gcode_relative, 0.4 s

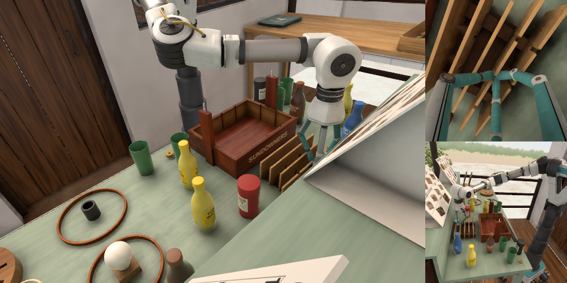R 654 -351 70, 0 -1 -100, 94 -34 0, 0, tips 0 -6 198, 3 2 198, -4 2 198. Base. Camera 697 -929 566, -44 67 -60, 87 48 -9

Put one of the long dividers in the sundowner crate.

G91 G1 X0.0 Y0.0 Z0.0 A0.0 B0.0 C0.0 S21.5
M100 (thumb) 0.0 -42.4 16.1
M100 (index) 47.6 27.3 24.0
M100 (middle) -48.8 27.7 24.1
